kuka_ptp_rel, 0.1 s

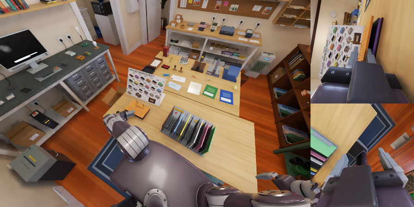R joints 50 12 15 124 0 28 -16, 255 -417 307, 1 -1 -100, -56 -83 0, 94. L joints 80 117 3 30 -109 -92 -56, 331 508 41, 88 -46 -13, -17 -3 -99, 27. Torso joints 901. Base. Head 33 54. Camera 3 41 914, 50 32 -81, 54 -84 0

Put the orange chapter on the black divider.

R: PTP_REL {A1 0.03, A2 -0.04, A3 0.00, A4 0.03, A5 0.02, A6 -0.01, A7 -0.05}
L: PTP_REL {A1 1.35, A2 -0.83, A3 0.76, A4 0.80, A5 -1.21, A6 -0.36, A7 -0.92}
L: GRIP(26.5)
